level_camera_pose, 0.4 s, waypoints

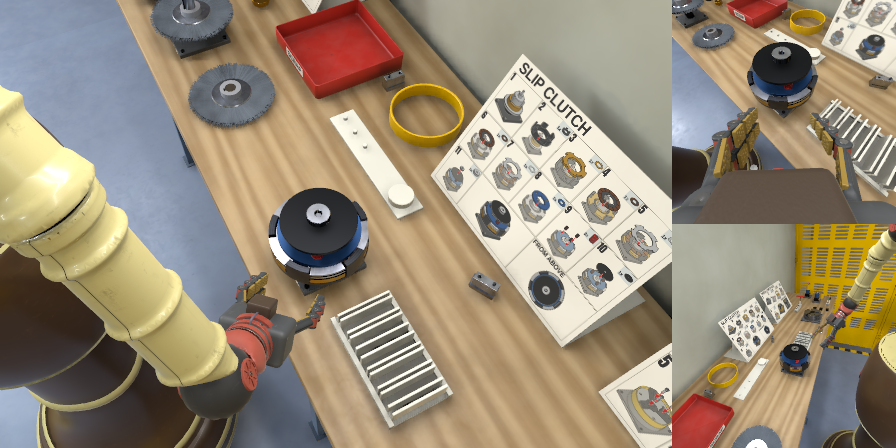R -78 819 389, 20 69 69, 96 0 -28, 83. Base. Camera 962, 0 84 54, 100 0 0
R481705347520569569596500472083 B500500500

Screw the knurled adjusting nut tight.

R481705348
